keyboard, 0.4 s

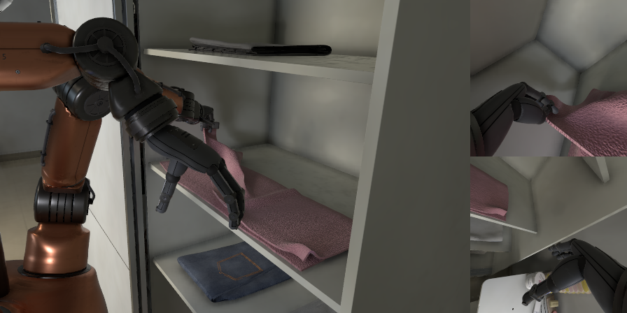R -40 211 429, 0 100 0, 98 0 -19, 81, tips 13 -10 103, 18 89 104, 3 90 105, -11 90 102. L -73 271 1118, 12 85 51, -25 53 -81, 0, tips 12 -48 98, 17 -36 101, 2 -50 106, -11 -41 102. Camera 1373, 1 30 95, 100 -3 0

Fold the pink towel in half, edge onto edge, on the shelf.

L> a68 f26 s6 k9 q13 j2
